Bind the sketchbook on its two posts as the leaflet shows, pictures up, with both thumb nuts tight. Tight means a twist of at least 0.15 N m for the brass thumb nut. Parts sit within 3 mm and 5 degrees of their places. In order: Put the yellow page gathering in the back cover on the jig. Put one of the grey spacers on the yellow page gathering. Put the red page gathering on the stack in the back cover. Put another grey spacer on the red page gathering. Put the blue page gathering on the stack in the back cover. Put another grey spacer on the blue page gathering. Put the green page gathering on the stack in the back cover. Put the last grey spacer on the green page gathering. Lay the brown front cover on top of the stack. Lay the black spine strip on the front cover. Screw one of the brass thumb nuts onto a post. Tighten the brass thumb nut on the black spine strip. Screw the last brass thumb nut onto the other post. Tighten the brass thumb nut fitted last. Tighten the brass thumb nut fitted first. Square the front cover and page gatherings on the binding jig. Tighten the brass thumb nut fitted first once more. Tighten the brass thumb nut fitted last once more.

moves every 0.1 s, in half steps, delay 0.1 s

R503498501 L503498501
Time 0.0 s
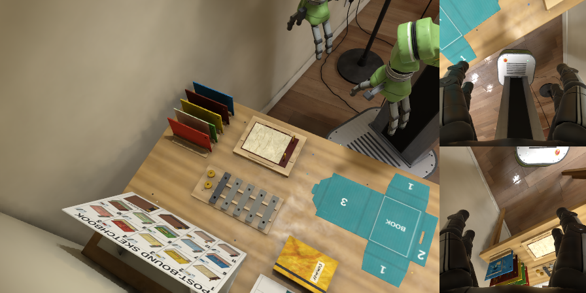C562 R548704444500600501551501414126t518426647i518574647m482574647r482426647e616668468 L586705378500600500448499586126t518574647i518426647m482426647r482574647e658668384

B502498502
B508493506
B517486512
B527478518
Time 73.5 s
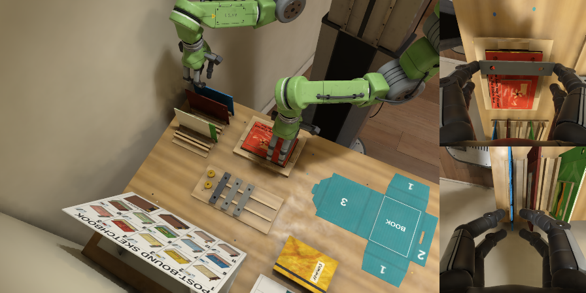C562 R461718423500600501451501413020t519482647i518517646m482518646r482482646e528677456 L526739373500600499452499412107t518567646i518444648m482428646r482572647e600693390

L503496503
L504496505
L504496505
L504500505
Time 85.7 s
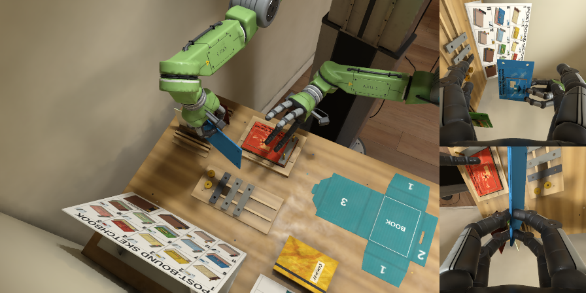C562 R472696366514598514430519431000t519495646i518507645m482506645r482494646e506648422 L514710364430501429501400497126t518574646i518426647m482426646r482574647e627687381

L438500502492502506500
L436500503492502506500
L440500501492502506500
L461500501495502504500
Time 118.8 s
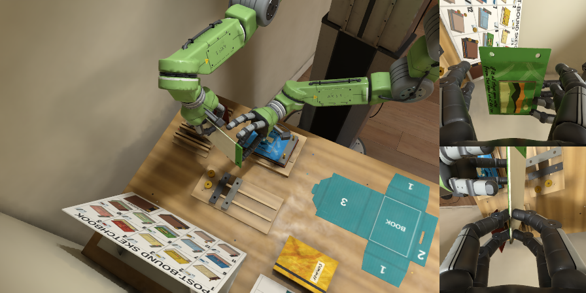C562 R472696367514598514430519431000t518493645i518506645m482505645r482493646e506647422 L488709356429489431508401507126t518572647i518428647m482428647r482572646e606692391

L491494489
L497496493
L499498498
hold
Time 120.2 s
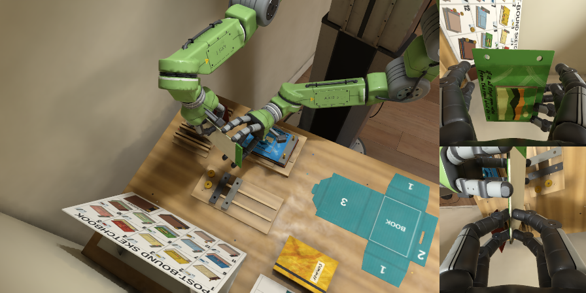C562 R472696367514598514430520431000t519493645i518506645m482505645r482493646e506647422 L486709354429490431508401507125t518571647i518430647m482429647r482571647e604692391

Lt500497500i500504500m500504500r500495500
Li500504500m500504500r500495500
Lt500498500i500504500m500504500r500495500
Lt500497500i500504500m500504500r500495500
Lt500497500i500504500m500504500r500495500
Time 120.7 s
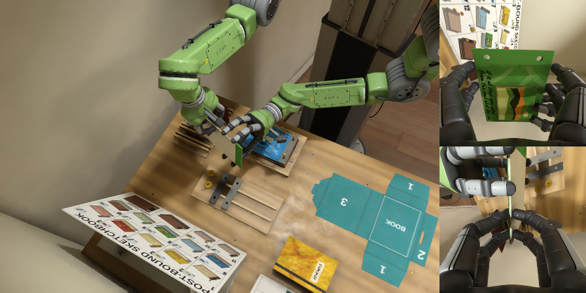C562 R472696367514598514430520431000t519493645i518506645m482505645r482493646e506647422 L486709354429490431508401507111t518564647i518438647m482437647r482562647e604692391

Lt500497500i500499500m500504500r500501500
Lt500497500m500499500r500501500
Lt500499500i500505501m500504501r500494501
Lt500492501i500516502m500515502r500483502
Rm500461471r500543462 Lt500485501i500526501m500526501r500474501
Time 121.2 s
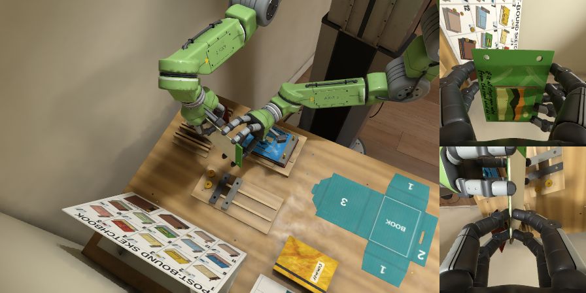C562 R472696367514598514430520431000t519493645i518506645m482505645r482493646e506647422 L486709354429490431508401507106t518561647i518439647m482439647r482561647e604692391

Lt500482502i500527501m500528501r500471501
hold
Rt500517491i500478488m500478488r500525484
Rt500499500i500499500m500499500r500501500 Lt500483501
Ri500501500m500501500r500499500
Rt500499500i500502500m500502500r500499500
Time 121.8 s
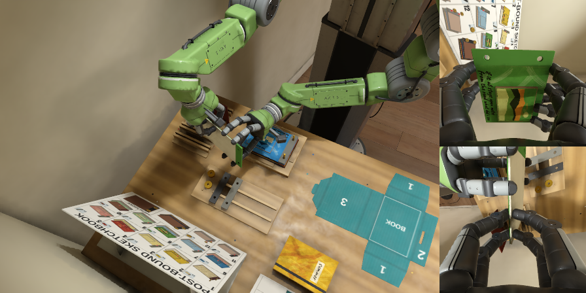C562 R472696367514598514430520431000t519491646i518506645m482505645r482493646e506647422 L486709354429489431508401507102t518560647i518441647m482441647r482559647e604692391

Rt500500499m500502499r500498499
Rt500499499i500502500m500502500r500498499
Rt500493500i500509501m500509501r500491500
Rt500491500m500509501
Rt500494501i500507501m500508501
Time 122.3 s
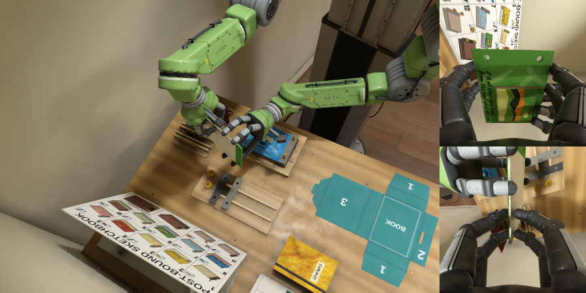C562 R472696367514598514430519431008t519487646i518510645m482510646r482488646e507647422 L486709354429490431508401507102t518560647i518441647m482441647r482559647e604692391

Rt500499501
hold
Rt500501500
Ri500501500
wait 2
R500498504 L506502498
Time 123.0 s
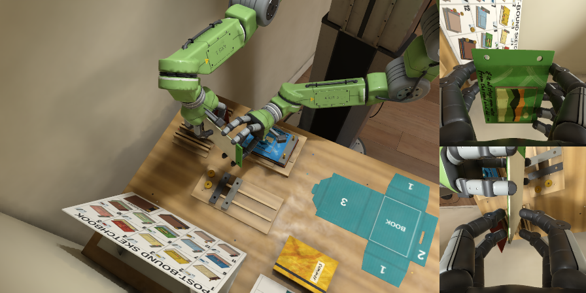C562 R472696367514598514430519431020t519482647i518518646m482518646r482482646e506647422 L486709354429490431508401507102t518560647i518441647m482441647r482559647e604692391

R498498505 L510506492
R495500509 L516512487
R494500511 L522516484
R492498512 L525518487505498496500
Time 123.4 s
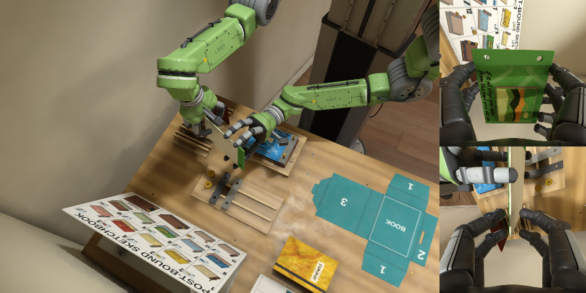C562 R471696368514598514430520431020t519482647i518518646m482518646r482482646e506647423 L488710352429490431508401507102t518560647i518441647m482441647r482559647e605692391

R490496513 L522514495511498491500
R489500520498496501500 L520508507520496485500
R487506527496494502500 L522506512525496481500
R487506531495492504500 L524504516526496480500
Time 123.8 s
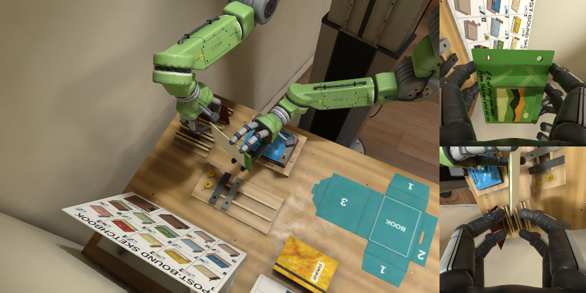C562 R468696371513598513431519430020t519482647i518518646m482518646r482482646e506647424 L492714351430502429500400497102t518559647i518441647m482441647r482559647e610691391

R486506534495492504500 L522506517526496480500
R486506534495492504500 L520506518526494480500
R485506532497492503500e507502523 L520506518526494478500e502494499
R485506532497492503500 L520506518526496478500
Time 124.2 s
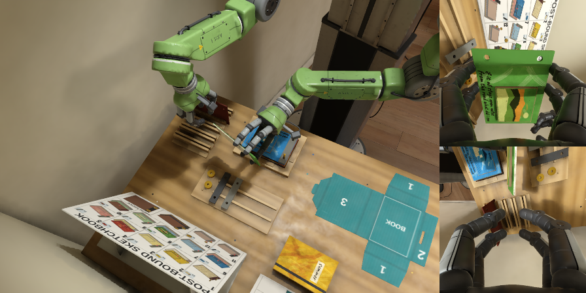C562 R465698378510599510435514425020t519482647i518518646m482518646r482482646e507650430 L497716354434525429487403478102t518559647i518441647m482441647r482559647e614690390

R487504531497494503500 L522506517526496478500
R489506531497494503500e506520519 L522504517526494480500
R489506531497492503500 L522502517526494480500
R487508531497492503500 L523504514526494478500
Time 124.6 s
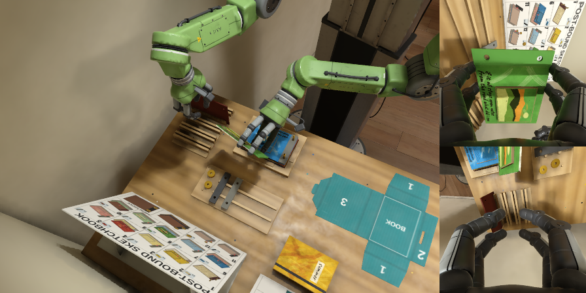C562 R462699384507599508438511422020t519482647i518518646m482518646r482482646e509652434 L501718358441547434474412461102t518559647i518441647m482441647r482559647e614689390

R484506530497492503500 L521504515526494478500
R486506530494492502500 L521506515526494478500
R487506531494492502500e505518517 L521504515526496480500
R487506531497492503500 L521504515528496480500
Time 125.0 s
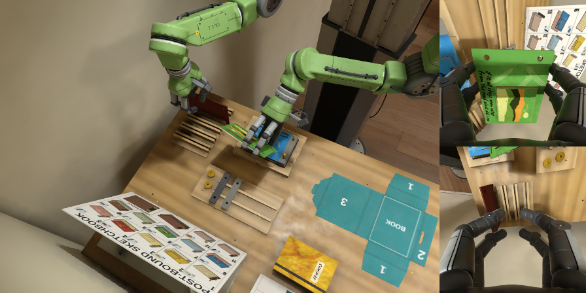C562 R458701390505600505443507418020t519482647i518518646m482518646r482482646e511655438 L505720361452566442464425445102t518559647i518441647m482441647r482559647e612688390

R488506529497494503500 L522506517528494478500
R488506529497494503500 L521506515526494478500
R489508531497492503500 L521506513526494478500
R489508531497492503500 L521506513526494478500
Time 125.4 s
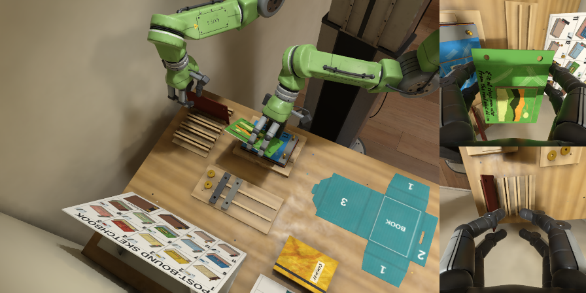C562 R455702396503600503447504415020t519482647i518518646m482518646r482482646e512658442 L510722364465582455456443431102t518559647i518441647m482441647r482559647e608687391

R490508528497494503500 L521504515526494478500
R494510526497494503500 L522506517526496480500
R497514525 L522506517526496480500
R500520526 L521506515526494478500
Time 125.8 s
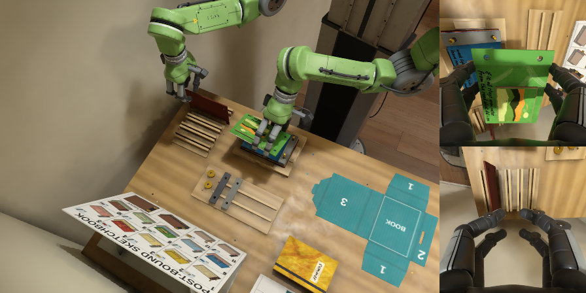C562 R453705401501600501451501413020t519482647i518518646m482518646r482482646e514660445 L514723368478593471452464420102t518559647i518441647m482441647r482559647e603686391

R502522525 L520506511528494478500
R504522524 L520506511528494478500
R504520526 L521506513526496478500
R506520526 L519512514519496483500
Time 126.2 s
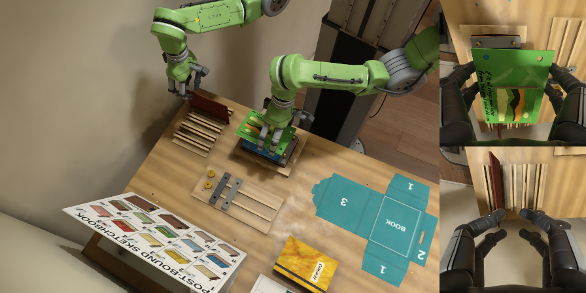C562 R453709406500600501451501413020t519482647i518518646m482518646r482482646e516662448 L519725371494599488451487414102t518559647i518441647m482441647r482559647e597684390

R507520527 L515522511513496490500
R506520526 L513532510508498494500
R506520524 L512536508
R505520522e513500510 L508538508
